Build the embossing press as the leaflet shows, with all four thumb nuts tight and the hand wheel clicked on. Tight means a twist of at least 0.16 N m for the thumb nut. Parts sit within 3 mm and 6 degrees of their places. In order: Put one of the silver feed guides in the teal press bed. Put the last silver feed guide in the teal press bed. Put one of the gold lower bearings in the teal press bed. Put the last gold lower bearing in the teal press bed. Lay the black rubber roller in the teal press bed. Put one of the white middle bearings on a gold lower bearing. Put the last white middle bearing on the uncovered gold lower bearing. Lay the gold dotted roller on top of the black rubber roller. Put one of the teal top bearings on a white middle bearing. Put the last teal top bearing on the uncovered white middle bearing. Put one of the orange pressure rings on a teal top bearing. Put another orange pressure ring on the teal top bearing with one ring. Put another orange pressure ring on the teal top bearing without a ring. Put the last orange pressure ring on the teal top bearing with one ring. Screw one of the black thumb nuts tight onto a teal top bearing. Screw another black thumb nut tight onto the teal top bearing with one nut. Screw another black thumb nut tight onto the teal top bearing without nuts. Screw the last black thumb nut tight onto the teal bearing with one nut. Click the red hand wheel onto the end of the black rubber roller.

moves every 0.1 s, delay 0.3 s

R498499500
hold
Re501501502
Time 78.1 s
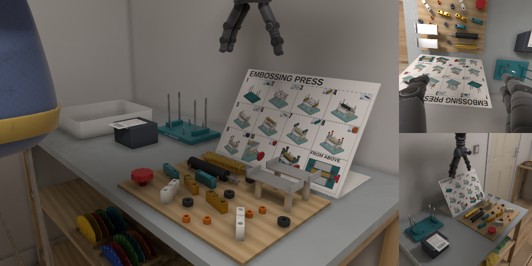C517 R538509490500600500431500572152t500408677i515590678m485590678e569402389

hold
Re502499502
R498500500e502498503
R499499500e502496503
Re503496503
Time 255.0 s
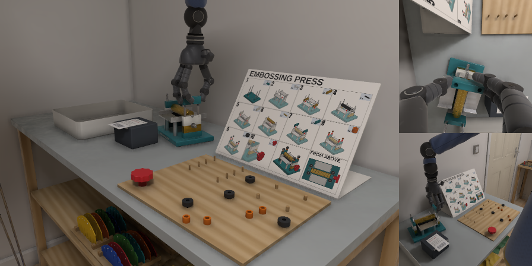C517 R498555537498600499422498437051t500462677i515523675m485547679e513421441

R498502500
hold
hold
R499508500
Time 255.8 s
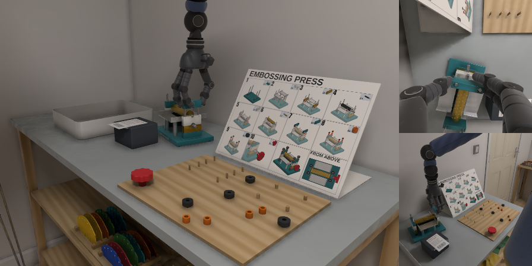C517 R498560536498600499422498437051t500462677i515523675m485547679e512425442

hold
hold
Rt500512497m500478496
Rt500504499m500492499
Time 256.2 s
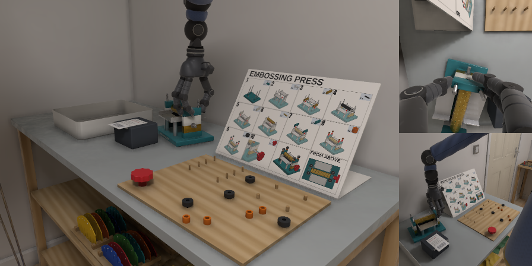C517 R498564537498600499422498437051t500462677i515523675m485547679e512427443

Rt500499500i500501500m500501500
Rt500498500i500502500m500502500
Rt500497500i500504500m500503500
Rt500496500i500505500m500504500
Rt500488500i500522502m500511500
Ri500522503m500508500
Rt500493500m500503499
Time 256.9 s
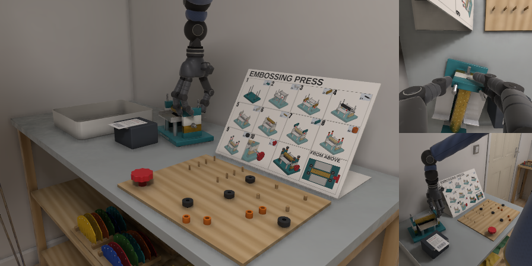C517 R497564537498600500422498437057t500459677i515526675m485550679e512427443

Ri500508501m500497499
R499495500m500494499
R499480500i500502500m500494500
R499463500e504478496
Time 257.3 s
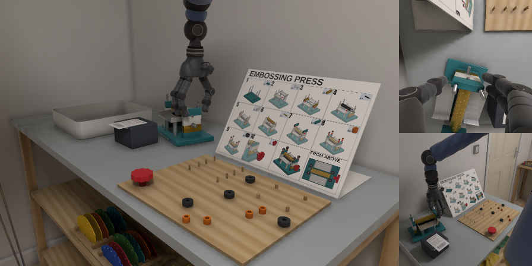C517 R498564537498600500422498437082t500448677i515548678m485557678e512427443

R498457500e504474496
R498460500e503477496
R499476500
R499491501
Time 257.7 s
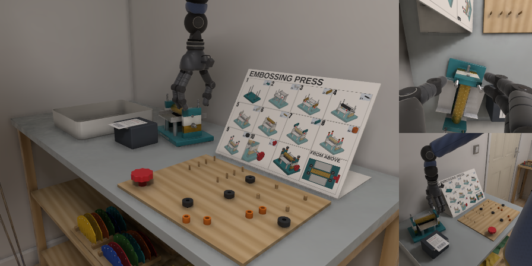C517 R498551537499600500422499437080t500448677i515550678m485551678e513418440

hold
hold
hold
hold
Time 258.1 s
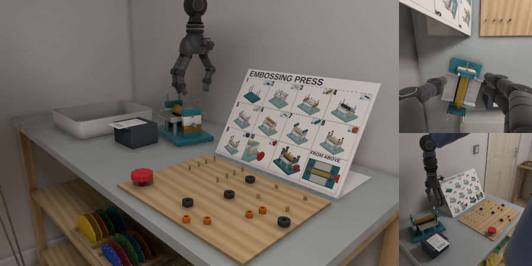C517 R498545537498600500422499437080t500448677i515550678m485551678e514414440

hold
hold
R498499500
hold
hold
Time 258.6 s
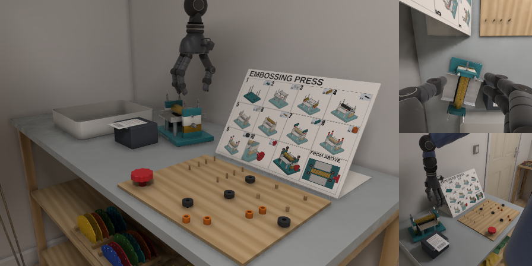C517 R497545537498600500422498437080t500448677i515550678m485551678e514414440

hold
Rt500498501i500503501m500502501
Rt500488503i500512502m500511502
Rt500474503i500521502m500520502
Rt500470501i500532500m500532500
Rt500476498i500529498m500529498
hold
Rt500490497
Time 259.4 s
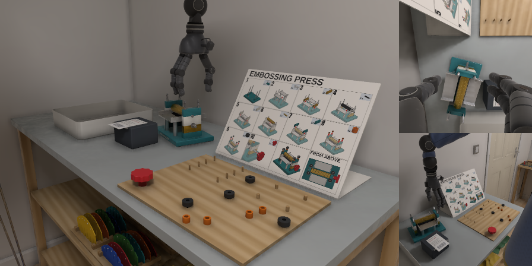C517 R497545537498600500422498437126t500424680i515572681m485572681e514415440

Rt500494498
Rt500498499
R498500490t500509500i500491500m500492500
R498502473t500513500i500488500m500488500
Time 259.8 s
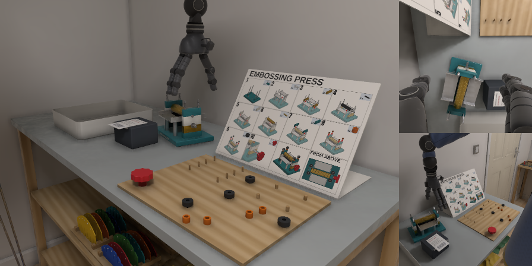C517 R497545537498600500422498437152t500407677i515591678m485590678e514415440

R499503459t500511499i500490499m500490499
R499504451t500509499i500490499m500490499
R498504449t500507500i500489500m500489500
R498505450500500500500t500506500i500488500m500488500
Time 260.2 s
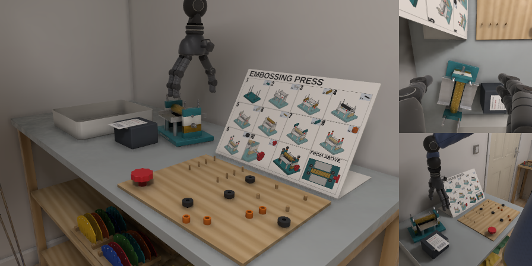C517 R498547526499600500422499437137t500420677i515579679m485579679e517415430

R498505452t500506500i500488500m500488500
R497505451t500507500i500489500m500489500
R498504450t500507500i500488500m500488500
R499504450t500508500i500488500m500488500
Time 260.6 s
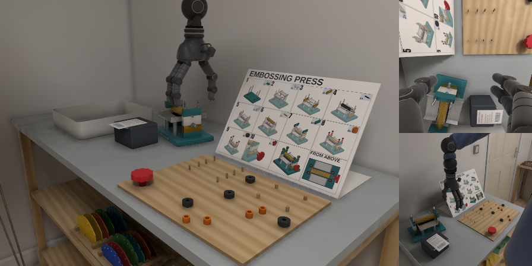C517 R497549501499600501422500437112t500429677i515563678m485563678e521416409

R498504450499500500500t500509500i500488500m500488500e501495458
R498505450t500509500i500488494m500488494e499495458
R498504451t500509500i500488488m500488488e497500454
R498505450t500509500i500487483m500487483e495502451
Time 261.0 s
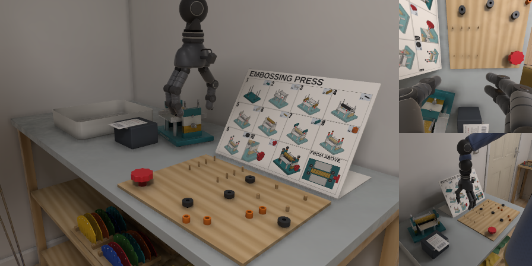C517 R497552481499600500422499437090t500438677i515551678m485551678e523416389

R498505450t500510499i500489488m500489488e494503450
R499504451t500512492i500490494m500490494e492502450
R498504450t500512486i500491498m500491498e489503449
R498503450t500512484i500488499m500488499e486501449
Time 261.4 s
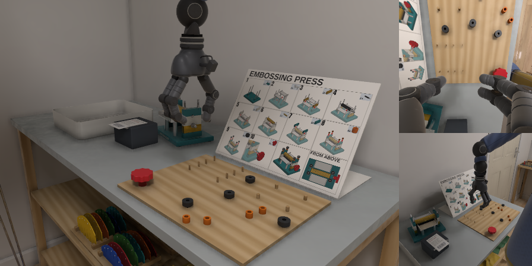C517 R497555455499600500422499437059t500451676i515532661m485532661e521415368

R498504451500500499500t500510490i500495500m500495500e484501450
R498506450t500508495i500495500m500495500e482502449
R498505451t500506499i500497500m500497500e479503448
R498505451t500505500e475508446
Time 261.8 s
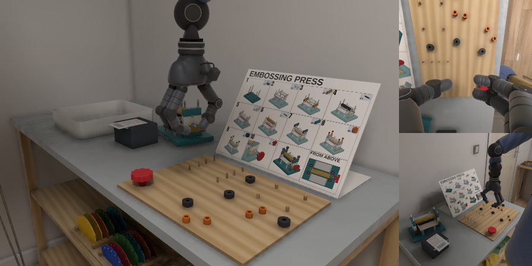C517 R497557436500600500422500437034t500466660i515522660m485522660e515416345

R498511452t500505500e472513449
R498518453t500507500e473513455
R499525462t500506500
R498538475t500501500
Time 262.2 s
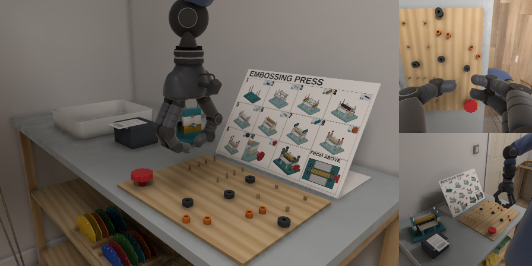C517 R497561414500600500423500437024t500473659i515519660m485519660e505420321

R499541488t500501499i500498499m500498499
R499539496t500502500i500500501m500500501
R499528499t500503499i500498499m500498499
R498511500t500502500i500501500m500501500
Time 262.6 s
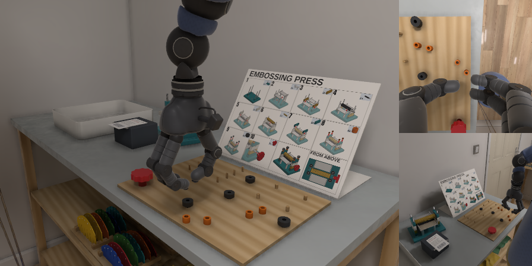C517 R497577402499600500423499437019t500477658i515519660m485519660e501425316

Re500498500
R498498499
hold
hold
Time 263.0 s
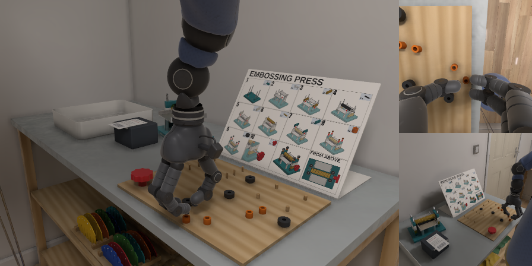C517 R497584401500600500422500437017t500480658i515519660m485519660e502428318

hold
hold
R500498502
hold
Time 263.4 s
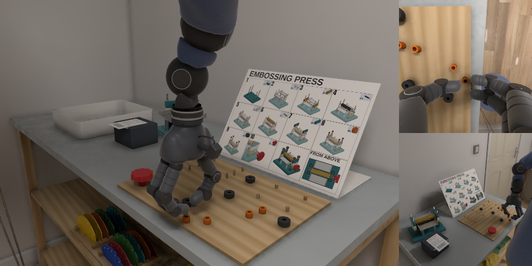C517 R497584401500600500422500437017t500480658i515519660m485519660e502427319

hold
R499498500
hold
R499500501
R497506502e499508501
R496512502e498514501
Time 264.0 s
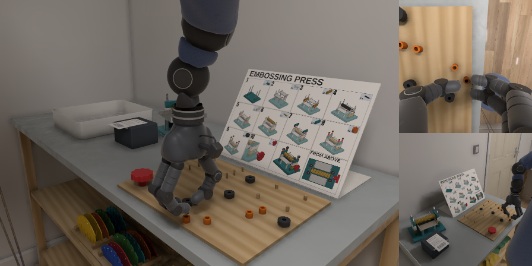C517 R497584402500600500422500437017t500480658i515519660m485519660e502427319

R497514501e500513503
R498514501500500499500e501510504
R499511501
R499507500
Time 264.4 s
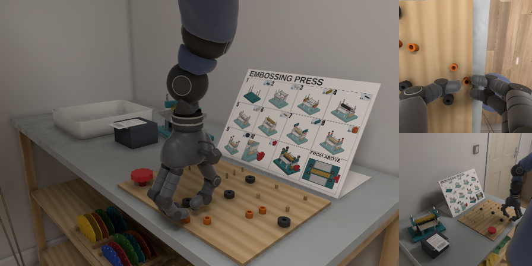C517 R497590402500600500422500437017t500480658i515519660m485519660e502432320

R498503500
hold
hold
Rt500503501i500496501m500497501
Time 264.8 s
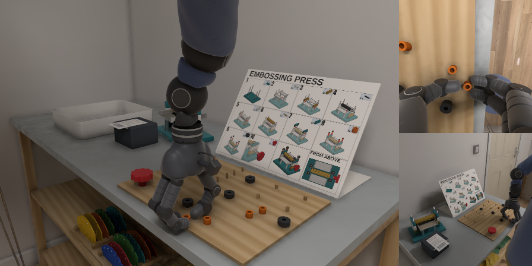C517 R497593403500600500422500437017t500480658i515519660m485519660e503434322

Rt500504501m500496501
Rt500504500i500495500m500496500
Rt500504500i500495500m500495500
Rt500503500i500495500m500495500
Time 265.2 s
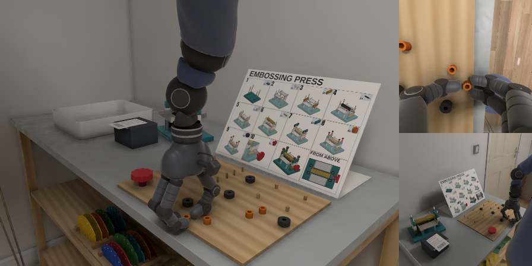C517 R497593402500600500422500437011t500483659i515516660m485516660e503434322

Rt500503500i500495500m500495500
Rt500498500i500500501m500495500
Rt500500499i500499500m500500499
Rt500502499i500498499m500500499
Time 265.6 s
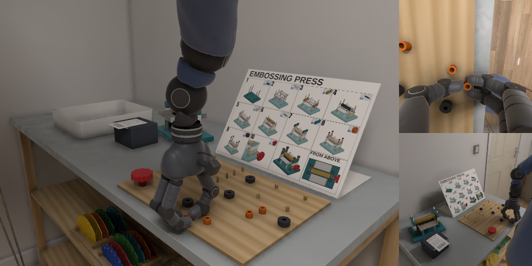C517 R497593403500600500422500437004t500485659i515512660m485511660e503434322

Rt500503499
Rt500503499m500499500
R499498500
R499491500
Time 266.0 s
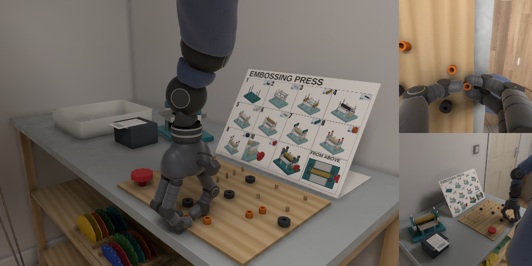C517 R497593402500600500422500437003t500485658i515511660m485511659e503434322

R498483501i500498499m500498499
R498473505500495500500
R499466513500490500500
R500466528500488500500
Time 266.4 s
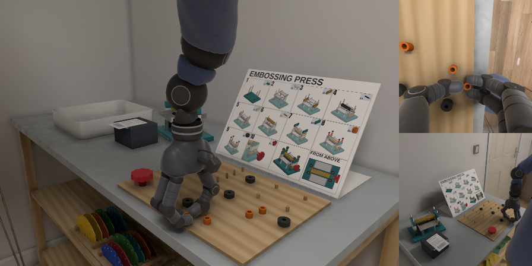C517 R497588403500600500423500436003t500486658i515511660m485511660e502432320

R501469540499487500500e517492528
R500475548499488500500e522494540
R500480552499490500500
R500485553499490500500
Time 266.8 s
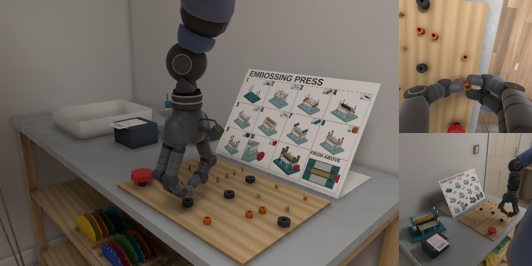C517 R497574416501600500436501423003t500486658i515511660m485511660e505428325

R500487553500490500500
R499488553500490500500
R499488553500489500500e515498550
R500487554500489500500e513496551
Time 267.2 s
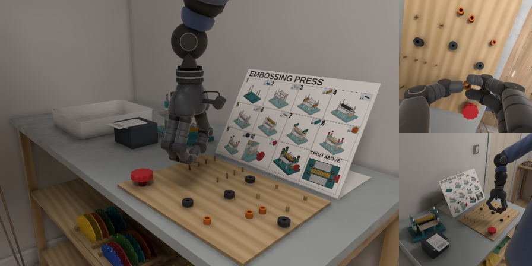C517 R498569437501600500447500415003t500486658i515511660m485511660e515428346

R501487554500489500500e510496549
R500488554500489500500e508497549
R499489552500490499500e506497548
R500488552501490499500e504497546
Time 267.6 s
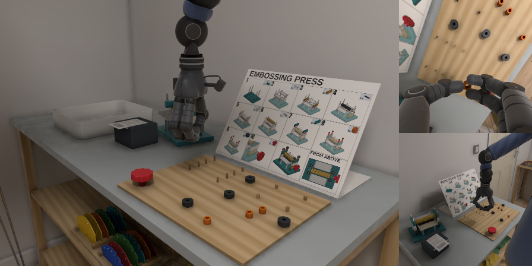C517 R498564461500600500462500407003t500486658i515511660m485511660e520426369

R500487553501489499500e502496546
R499488553500489500500e500496548
R500487554501489500500
R500488553501489500500
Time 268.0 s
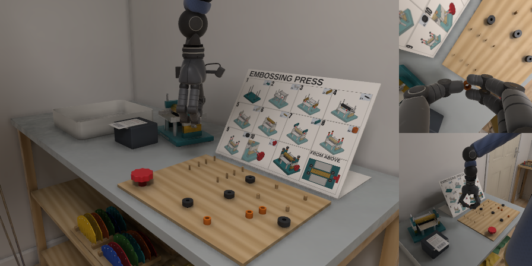C517 R498559484501600500478500402003t500486658i515511660m485511659e522424392

R500488553500490499500
R500488553500491499500
R499489553501492500500
R500491553501491499500e489495547
